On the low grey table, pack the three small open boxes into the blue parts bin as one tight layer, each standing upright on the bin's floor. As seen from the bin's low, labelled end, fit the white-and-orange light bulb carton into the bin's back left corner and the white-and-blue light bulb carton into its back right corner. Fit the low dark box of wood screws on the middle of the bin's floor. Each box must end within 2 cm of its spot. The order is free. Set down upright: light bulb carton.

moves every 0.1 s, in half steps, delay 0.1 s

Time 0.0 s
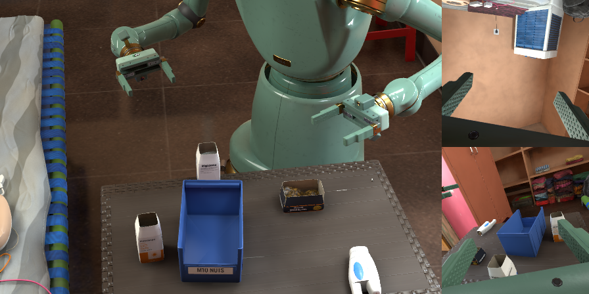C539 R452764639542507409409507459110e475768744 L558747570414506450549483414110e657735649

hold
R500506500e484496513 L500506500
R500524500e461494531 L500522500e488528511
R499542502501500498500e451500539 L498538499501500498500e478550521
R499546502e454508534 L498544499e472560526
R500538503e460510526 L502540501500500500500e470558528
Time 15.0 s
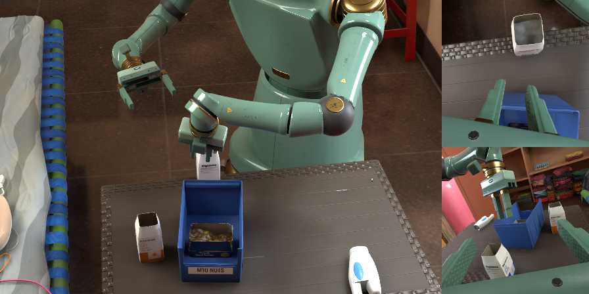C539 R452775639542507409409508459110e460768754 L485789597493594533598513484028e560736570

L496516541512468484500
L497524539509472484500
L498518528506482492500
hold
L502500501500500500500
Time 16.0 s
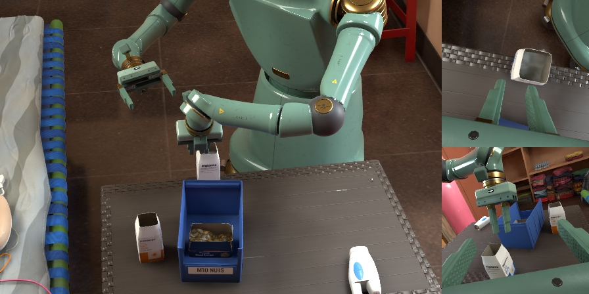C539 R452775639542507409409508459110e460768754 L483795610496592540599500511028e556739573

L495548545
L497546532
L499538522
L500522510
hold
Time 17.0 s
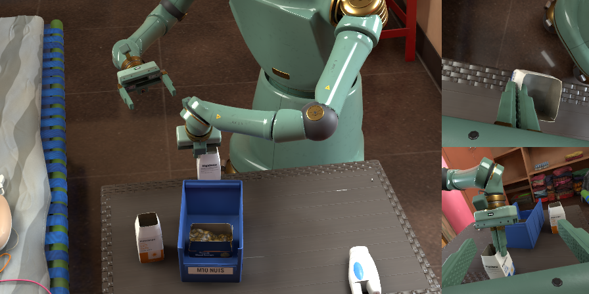C539 R452775639542507409409508459110e460768754 L482807619495592539599500512002e554747578

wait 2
L500470500
L501440498500494500500
L499422494500482500500
L501422491500472500500
L502428487500466500500
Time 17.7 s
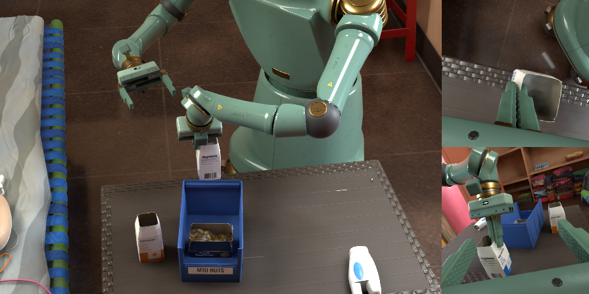C539 R452775639542507409409508459110e460768754 L482797619493592539598500518002e555742575

L503438485501464498500
L505446479501464498500
L507448473500464500500
L510454468500464500500
L511458464500464500500
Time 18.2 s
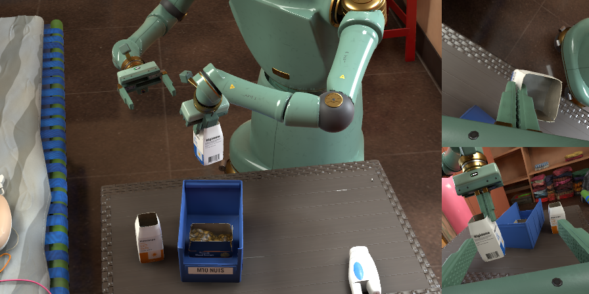C539 R452775639542507409409508459110e460768754 L483780614480592535587500549002e561732568

L513464458500464500500
L515468454500464500500
L517474451500464500500
L520480448500464500500
L519486445500464500500
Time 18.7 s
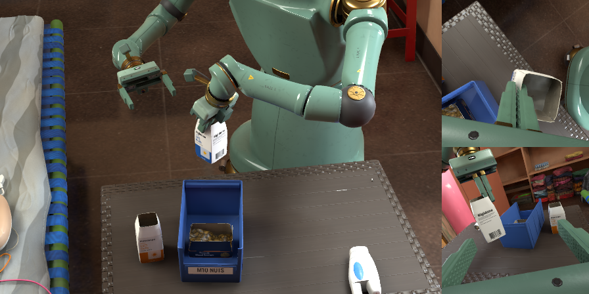C539 R452775639542507409409508459110e460768754 L487772602470592526566500575002e571725563

L519490445498464499500
L521494446498464499500
L522498445500464500500
L520498443500464500500
L520498443500462500500
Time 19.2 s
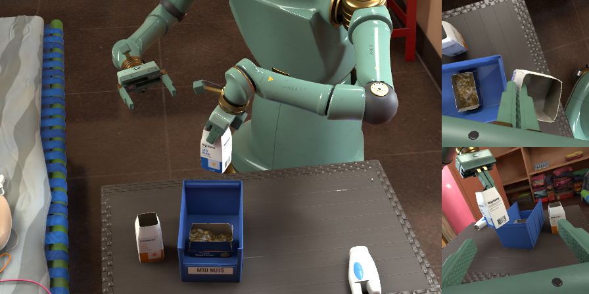C539 R452775639542507409409508459110e460768754 L492769588463592515538500592002e583722562

L520500443498462499500
L523502443500466500500
L524504446500472500500
L522508452500478500500
L512506469498488499500
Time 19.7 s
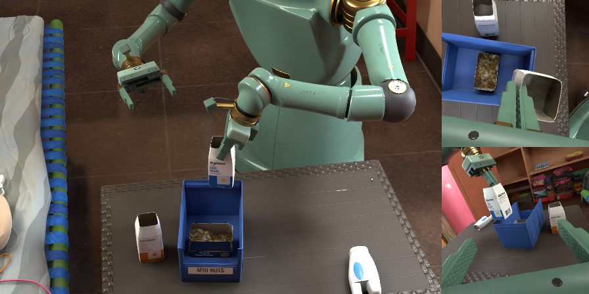C539 R452775639542507409409508459110e460768754 L497770573460592503508500600002e591721562

hold
hold
hold
hold
L502524501
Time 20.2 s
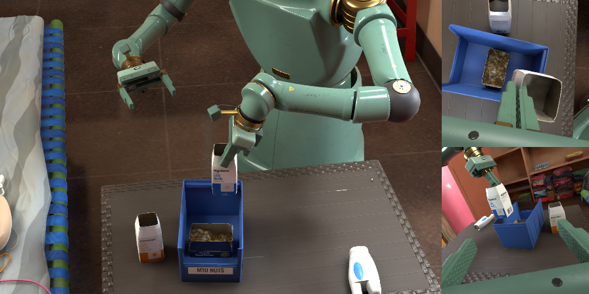C539 R452775639542507409409508459110e460768754 L499771569460592500502501600002e593721562

L504550501
L503570500
L502576501
L502582501e499536509
L502582501e498534510
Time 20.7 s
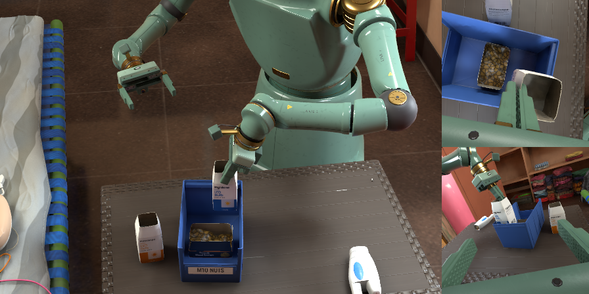C539 R452775639542507409409508459110e460768754 L499787569461592501503500600002e593728563

L502576501502500501500
L503568502
L505552506
L507536507
L505518506
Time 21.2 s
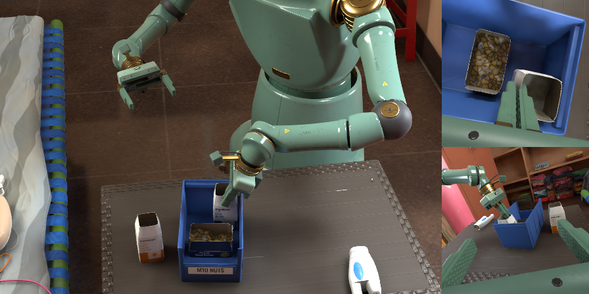C539 R452775639542507409409508459110e460768754 L500803569460592502502499600002e592737566

hold
hold
L500504500500500497526
hold
L499500502500500500500
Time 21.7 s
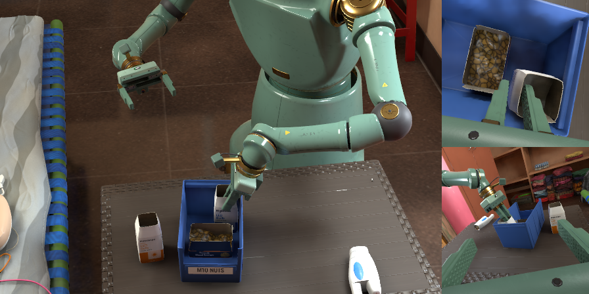C539 R452775639542507409409508459110e460768754 L500806570460592501502500600028e592738567

hold
L504492501
L514466500
L523438499
L512432489500496500500
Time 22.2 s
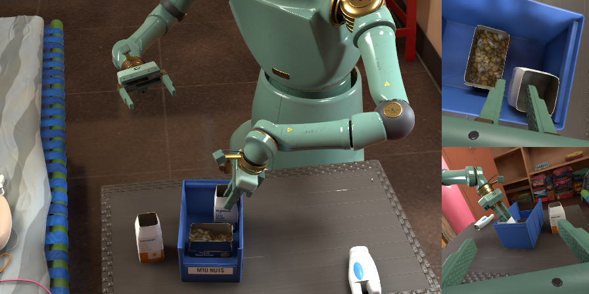C539 R452775639542507409409508459110e460768754 L501803570460592501502500600028e594737566

L491442481500492500500
L454462468500490503500
L425478457499488504500
L410490451499484504500
L405492448498482503500
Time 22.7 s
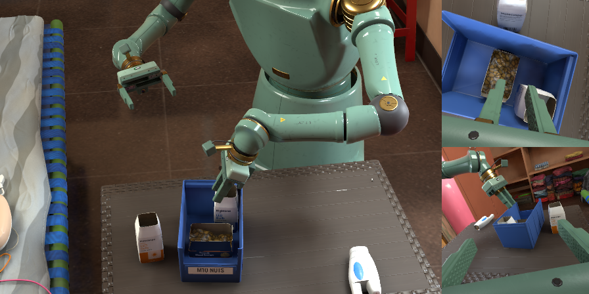C539 R452775639541507409409508459110e460768754 L492791562458591498494500600028e589732564

L406496449498484503500e409500507
L411502452499484504500e412500514
L429516462499488504500
L448526473498490503500
L473522486
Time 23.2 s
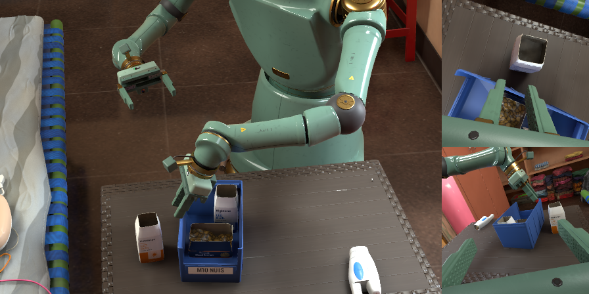C539 R452775639542507409409508459110e460768754 L470793550457590493481499598028e566733567

L491508496
hold
R502498501 L500500500499500502500
L500500500
hold
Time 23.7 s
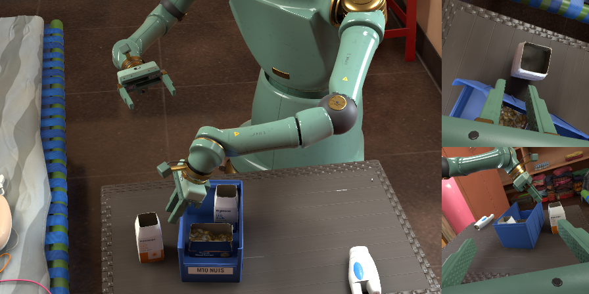C539 R452775639542507409409508459110e460768754 L468795549456589491479500598028e562735569

L498500499
L477508494
L454518489500498500500
L444532490
L448542490499498502500
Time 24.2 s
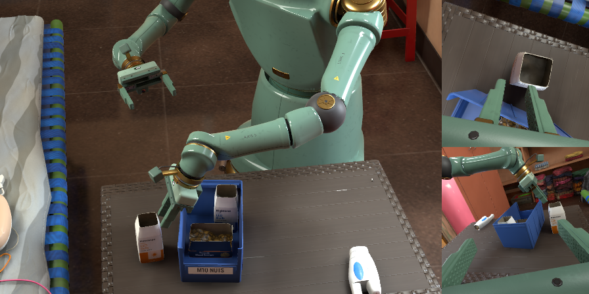C539 R452775639541507409409508459110e460768754 L461798547456589491479500598028e556736571

L463544494
L479546495
L490546498500500497472
L500546500
R498504496 L499508494500500500510
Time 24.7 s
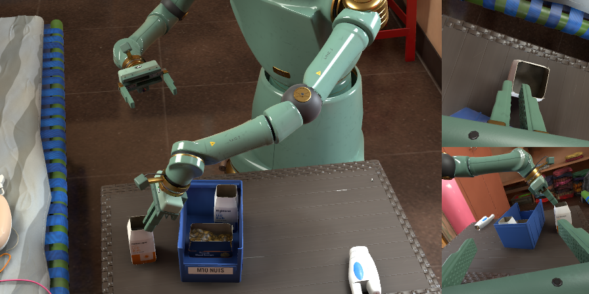C539 R452774640541507409409507459110e460767754 L454801547453588492479498598000e543737580

hold
R500498497
L500508503
hold
L500508503
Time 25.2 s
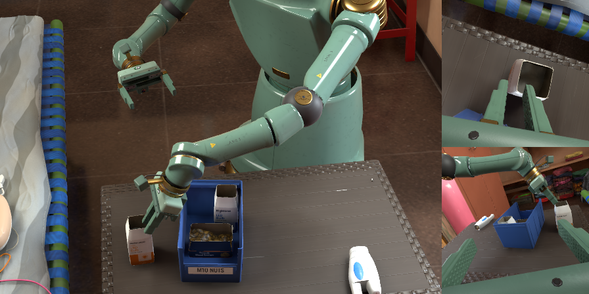C539 R452775640542507409409507459110e460768754 L454801546453588492479497598022e544737579

L502506501
L502504501
L502502501
hold
L502498501498500499506
L502492501
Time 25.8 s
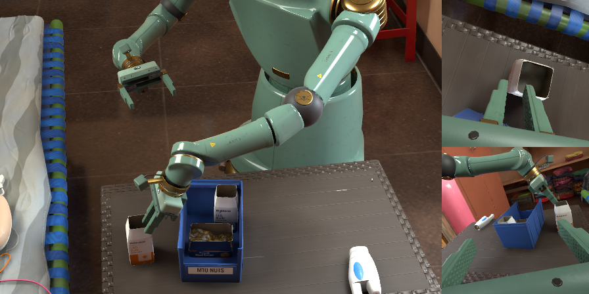C539 R452775640542507409409508459110e460768754 L454800545453588492479498598024e544737578

R500500500 L500484500499500502500
L491482496497500508500
L483488493495502511500
L479498495495502511500
L482506497496502512500
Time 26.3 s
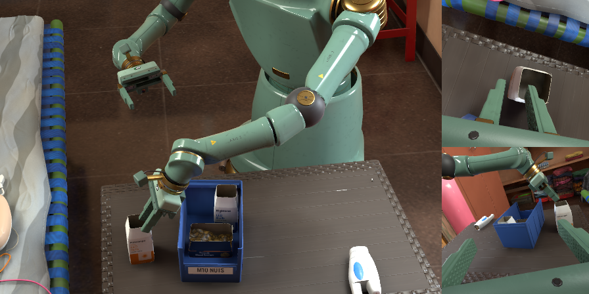C539 R452775639542507409409508459110e460768754 L451798545449585490479500598028e545737578

L487516498
L491524499498500506500
L493528500
L496530499
L493524500
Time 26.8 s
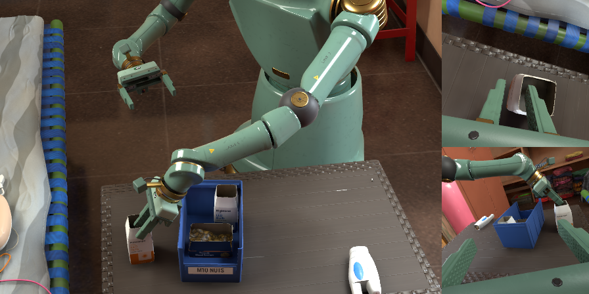C539 R452775639542507409409508459110e460768754 L448803544444582489480500598028e542739581

L496518499
L497508500
hold
hold
L501498498500500500472
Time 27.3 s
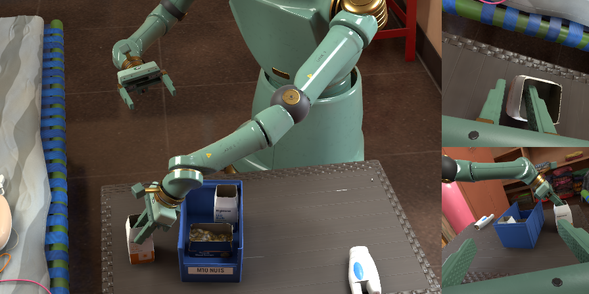C539 R452775639542507409409508459110e460768754 L447806544444582489480500598028e538740585

hold
hold
hold
hold
hold
L499470502
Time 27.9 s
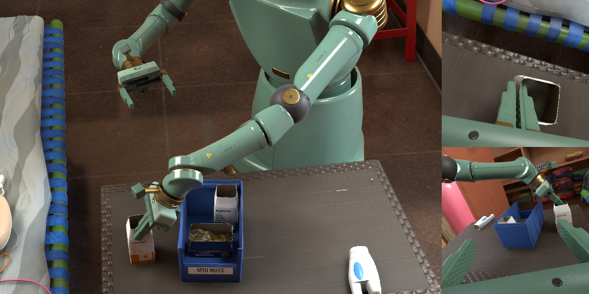C539 R452775639542507409409508459110e460768754 L447806544444582489480500598002e538740585

L500438503500502500500
L507412505500506500500e542466454
L513400509500508500500
L522396518500510500500
L533402526500512500500
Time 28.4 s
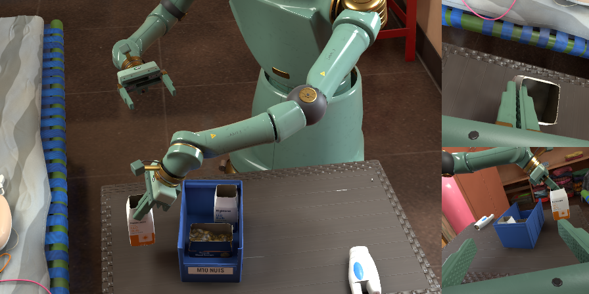C539 R452775639542507409409508459110e460767754 L449788545444582490484501599002e546734576

L550414537503514500500
L564430548503514500500
L577454554502512501500
L582474560500512500500e590488473
L584488561501514498500
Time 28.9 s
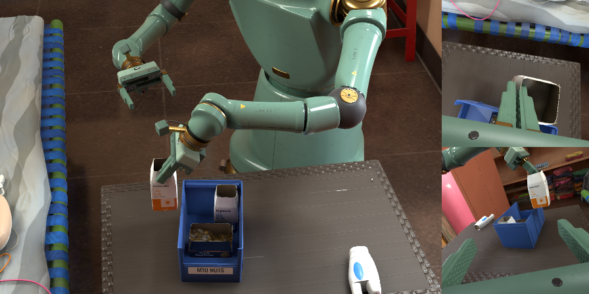C539 R452775639542507409409508459110e461767754 L464770556443582496494501600002e566728566

L579496558503512500500
L567504547503508500500
L551508536501506498500
L527506521
hold
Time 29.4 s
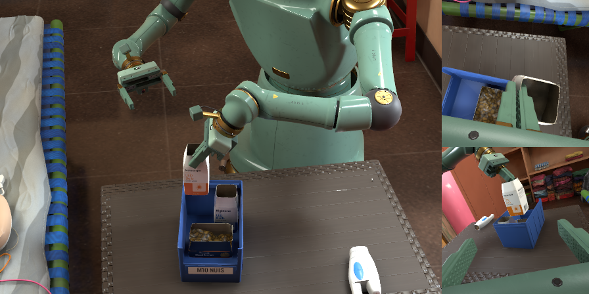C539 R452775639542507409409508459110e460767754 L481771569443582501502501600002e584728563

hold
L502498501
L502498501
L502502501
L500524500
L500550500
L502568501
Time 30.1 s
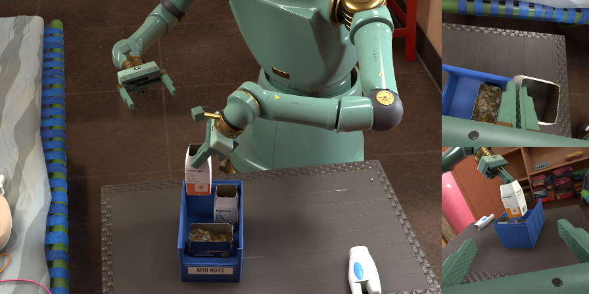C539 R452775639542507409409508459110e460767754 L482773569443582501502500600002e585729563

L503578502
L503582502
L503580500
L503574500
L500566503
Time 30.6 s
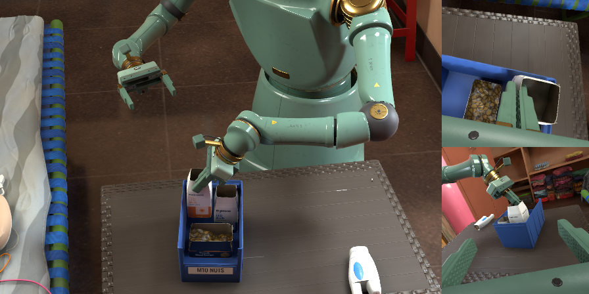C539 R452775639542507409409508459110e460767754 L482791569443582501502500600002e585739567

L498552506
L499536509
L500518507
L500504503
hold
